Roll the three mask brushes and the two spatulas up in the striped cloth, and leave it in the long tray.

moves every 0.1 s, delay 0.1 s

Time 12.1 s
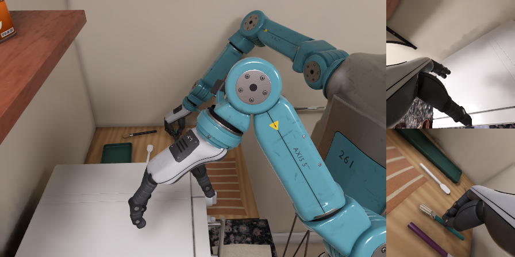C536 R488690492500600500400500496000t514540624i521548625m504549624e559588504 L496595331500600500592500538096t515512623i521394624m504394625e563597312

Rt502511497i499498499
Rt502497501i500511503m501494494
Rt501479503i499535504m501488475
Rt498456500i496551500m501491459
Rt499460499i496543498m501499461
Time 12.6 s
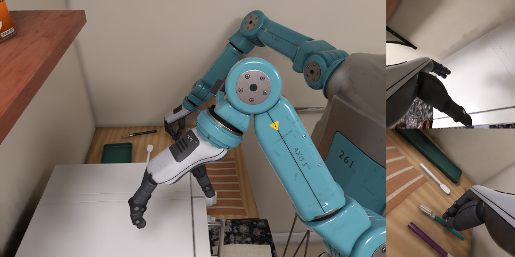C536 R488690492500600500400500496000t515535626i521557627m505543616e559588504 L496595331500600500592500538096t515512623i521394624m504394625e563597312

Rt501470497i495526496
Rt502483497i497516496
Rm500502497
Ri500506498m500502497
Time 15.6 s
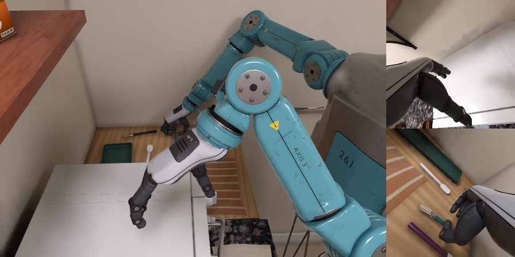C536 R488690492500600500400500496011t517528606i518565608m506544575e559588504 L496595331500600500592500538096t515512623i521394624m504394625e563597312

hold
R500503500
R500507500
R500511501
R499514501
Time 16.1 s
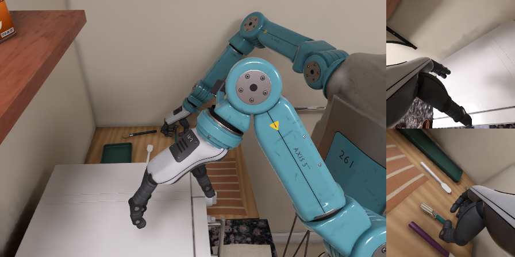C536 R488692492500600500400500496011t517528606i518566608m506543575e558589504 L496595331500600500592500538096t515512623i521394624m504394625e563597312

R499513500
R499511499
R499508499
R499506499
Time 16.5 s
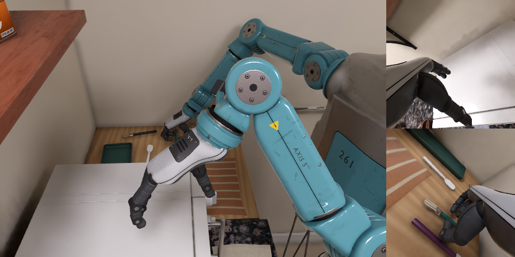C536 R488697492500600500400500496011t517528606i518566608m506543575e558594503 L496595331500600500592500538096t515512623i521394624m504394625e563597312

hold
R499501500
hold
hold
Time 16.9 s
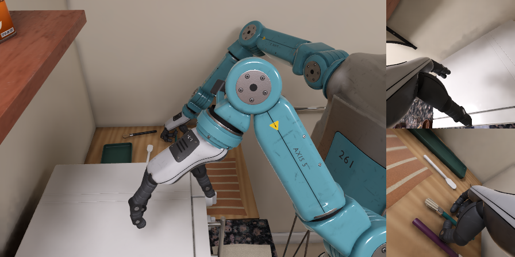C536 R487698492500600500400500496011t517528606i518566608m506543575e558596503 L496595331500600500592500538096t515512623i521394624m504394625e563597312

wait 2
R500501500
R500502500
R500502500
hold
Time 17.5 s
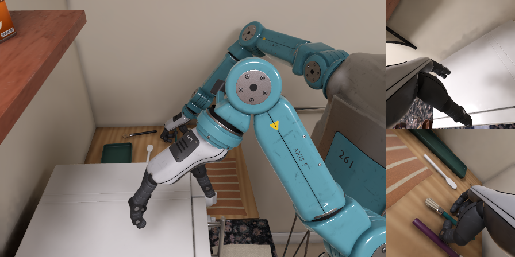C536 R487698492500600500400500496011t517528606i518566608m506543575e558596503 L496595331500600500592500538096t515512623i521394624m504394625e563597312

R500501500
R500502500
hold
hold
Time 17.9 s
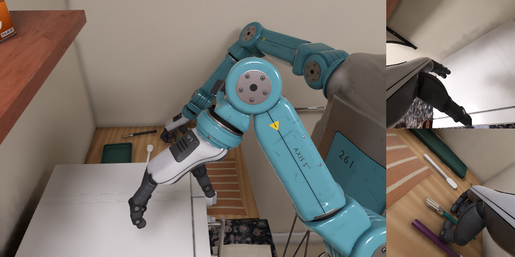C536 R487699492500600500400500496011t517528606i518565607m506543575e558597503 L496595331500600500592500538096t515512623i521394624m504394625e563597312

Rt500503500i500498501
Rt500505500i500496501
R501502500
R501502500i500495500
Rt500502500i500495500
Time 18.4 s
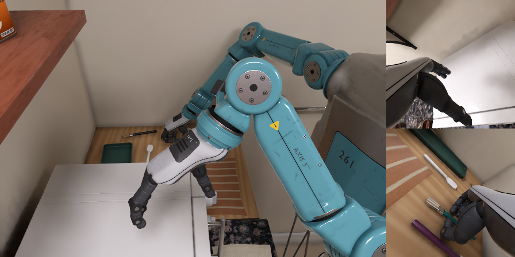C536 R487699492500600500400500496005t517532606i518562608m506543575e558597503 L496595331500600500592500538096t515512623i521394624m504394625e563597312

hold
Rt500502500i500496500
Rt500502500i500496500
Rt500503500i500496501
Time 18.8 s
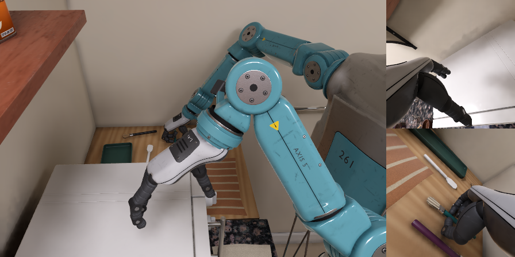C536 R487699492500600500400500496001t517535606i518558607m506543575e558597503 L496595331500600500592500538096t515512623i521394624m504394625e563597312

R500500500t500499500i500499500
R500499500t501501498i501498498m500500498
R500498500m500500497
R500494500t501504498i501497499m500500497
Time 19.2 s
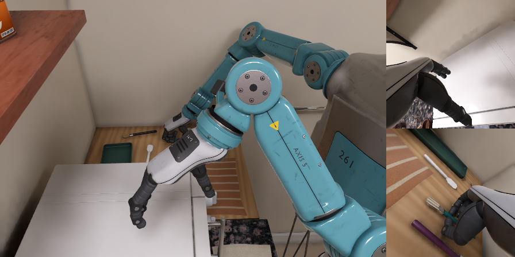C536 R487698492500600500400500496000t518535606i519556607m506543574e558597503 L496595331500600500592500538096t515512623i521394624m504394625e563597312

R501491500i500497500m500500497
R501490500t500503499m500500497
R501490501t500503499m500500497
R500491501m500500497
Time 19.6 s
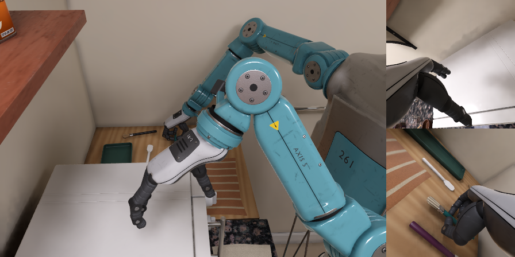C536 R487695492500600500400500496000t518535606i519556608m506544570e558593503 L496595331500600500592500538096t515512623i521394624m504394625e563597312

R500492500i501496498m500500497
R500495500m500500497
hold
hold
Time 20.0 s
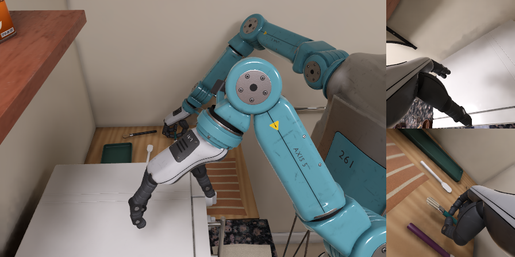C536 R487692492500600500400500496000t518535606i519555608m506544566e558590503 L496595331500600500592500538096t515512623i521394624m504394625e563597312

R502499495t500504499m500501499
R505498490
R508497483
R511497478
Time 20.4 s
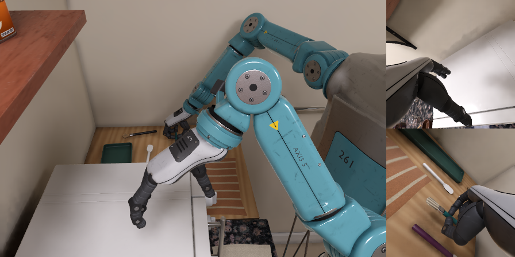C536 R489692490500600500400500496000t518536606i519555608m506544565e559590504 L496595331500600500592500538096t515512623i521394624m504394625e563597312

R514496473499500500500
R515494469
R516495466
R516498465
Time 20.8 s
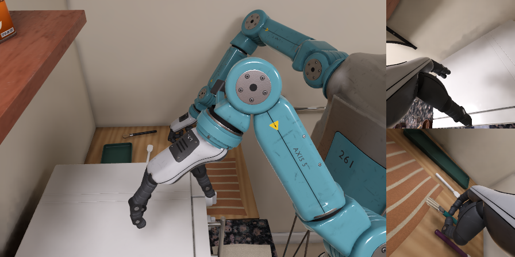C536 R494689478500600499400500496000t518536606i519555608m506544565e559587504 L496595331500600500592500538096t515512623i521394624m504394625e563597312

R515501465
R514502466
R515502467
R516502466
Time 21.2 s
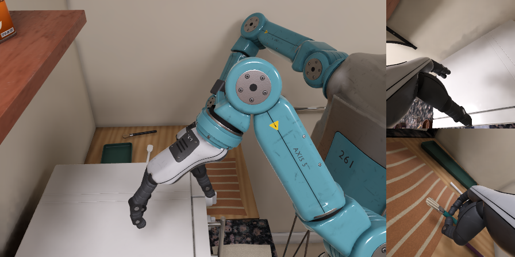C536 R501690463500600499400500496000t518536606i519555608m506544565e559590504 L496595331500600500592500538096t515512623i521394624m504394625e563597312

R515500465
R514499464
R514500464
R514501465
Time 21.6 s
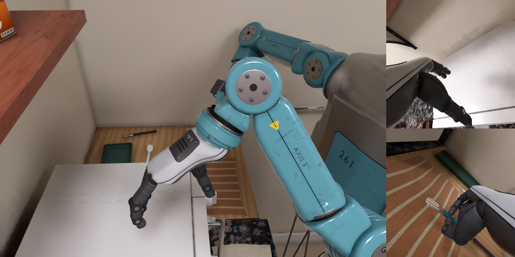C536 R507690448500600499400500496000t518536606i519555608m506544565e558597503 L496595331500600500592500538096t515512623i521394624m504394625e563597312

R512502468
R511503471
R510506476
R509509481
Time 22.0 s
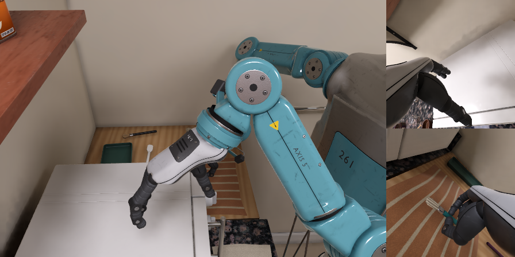C536 R512691435500600499400500496000t518536606i519555608m506544565e556608500 L496595331500600500592500538096t515512623i521394624m504394625e563597312

R506512488
R503513494
R501512498
R500509499
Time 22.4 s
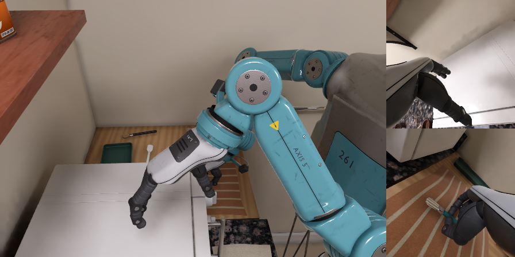C536 R514696430500600499400500496000t518536606i519555608m506544565e555616497 L496595331500600500592500538096t515512623i521394624m504394625e563597312

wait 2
R500500500
hold
R500501500
R500502500t501503499i500496497
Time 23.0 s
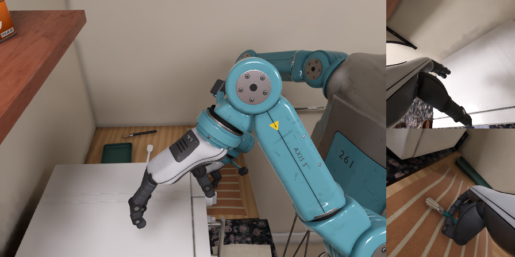C536 R514697430500600499400500496000t518536606i519555608m506544565e555618496 L496595331500600500592500538096t515512623i521394624m504394625e563597312

R499504499
hold
hold
hold
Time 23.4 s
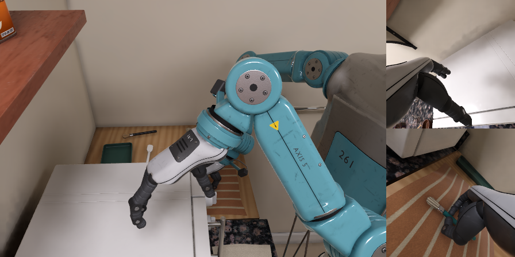C536 R514698430500600499400500496000t518536606i519555607m506544565e555619496 L496595331500600500592500538096t515512623i521394624m504394625e563597312

Rt500501500i500498499
Rt499500500i500499500
Rt500499500i500501500
Rt500498500i500502500
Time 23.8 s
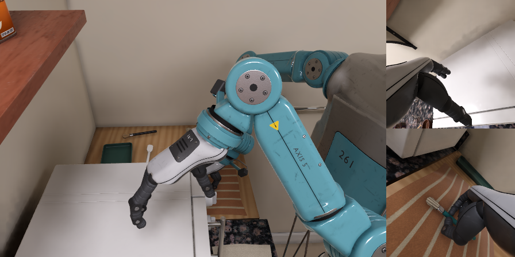C536 R514698430500600499400500496000t518535607i519556608m506544565e555619496 L496595331500600500592500538096t515512623i521394624m504394625e563597312

Rt501498500i500503500
Rt500497500i499503500
Rt500494500i499508500m500499504
Rt499496500m500500506
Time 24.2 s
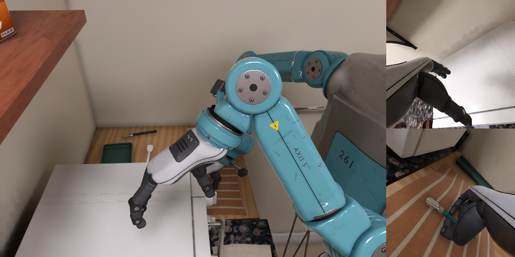C536 R514698430500600499400500496005t518532607i518559608m506544565e555619496 L496595331500600500592500538096t515512623i521394624m504394625e563597312

Rm500500506
Rm500500505
Rm500499504
hold
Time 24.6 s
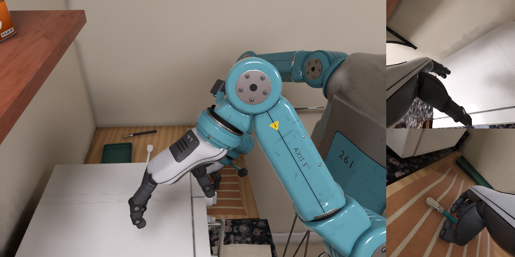C536 R514698430500600499400500496011t517529606i518565608m506544572e555619496 L496595331500600500592500538096t515512623i521394624m504394625e563597312

Rm500500501
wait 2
R500493501
R500486501
R500477503
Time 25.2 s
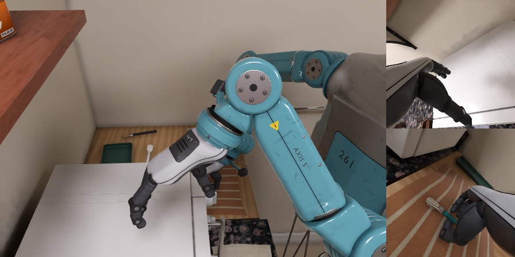C536 R514697430500600499400500496011t517529607i518565608m506543574e555618496 L496595331500600500592500538096t515512623i521394624m504394625e563597312

R499473507501501500500
R496477520
R493486534502501499500
R491494542502501499500
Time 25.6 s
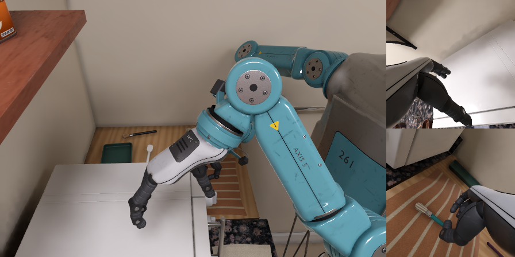C536 R513688434500600500400500497011t517529607i518565608m506543574e555609499 L496595331500600500592500538096t515512623i521394624m504394625e563597312

R490499544502501500500
R491501545502501500500
R491499546502501500500
R490499546502501500500
